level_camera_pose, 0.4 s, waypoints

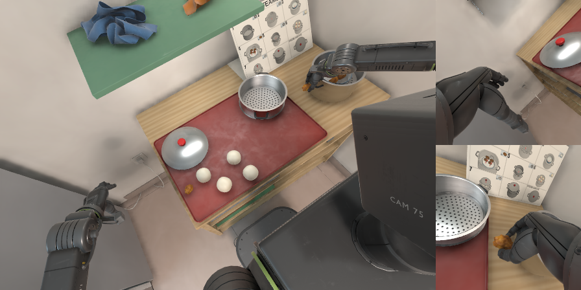R 278 659 574, -21 97 -16, 0 16 99, 14, tips 12 21 104, 13 58 105, 6 37 57, -9 34 51, -18 34 46. L -388 585 128, -4 100 8, 41 9 -91, 81, tips 13 10 103, 18 -89 104, 3 -90 105, -11 -90 102, -24 -88 86. Base. Camera 793, -11 89 45, 99 13 0
R569665393479597484500516599014t500500500i500500500m500500500r500500500l500500500 L403646282496600508541509409081t500500500i500500500m500500500r500500500l500500500 B500500500

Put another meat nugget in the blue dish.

R593658415483597480476516596000t500504499i501495499 L403646282496600507542508410081
